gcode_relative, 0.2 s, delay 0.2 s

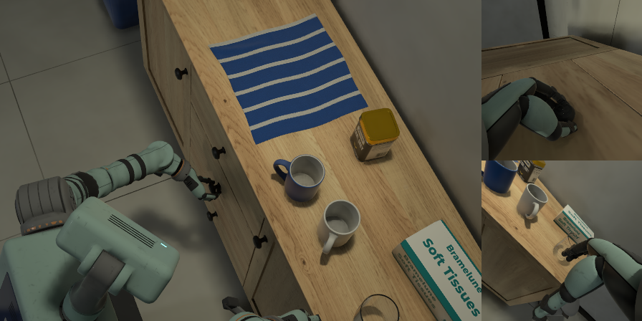R 470 -161 951, 0 0 -100, 100 0 0, 81, tips 13 -10 103, 18 89 104, 3 90 105. L 562 350 421, 77 0 -64, 0 100 0, 18, tips 12 -21 104, 19 -55 105, 3 -48 105. Camera 208 -305 2200, 23 36 -90, 91 -40 8

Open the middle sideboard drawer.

T1 G91 G1 X-0.7 Y0.1 Z0.3
T2 G91 G1 X-39.9 Y0.6 Z0.1 A0.0 B0.0 C0.0 S2.9
